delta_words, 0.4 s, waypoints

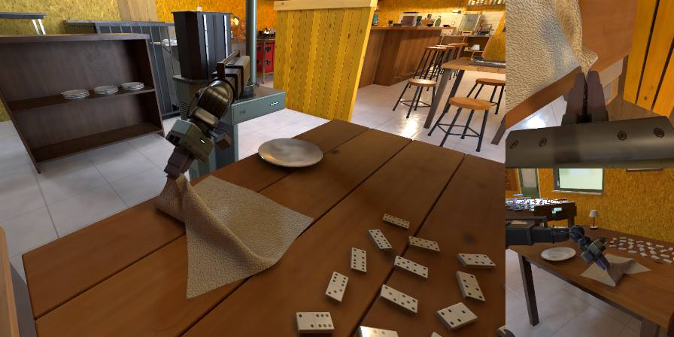R -172 282 471, -43 64 -63, -36 -77 -53, 2. Camera 359, 0 50 86, 100 -1 0

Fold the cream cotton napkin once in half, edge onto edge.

R right 38 down 28 away 59 tipaway 10 tipright 7 close 2
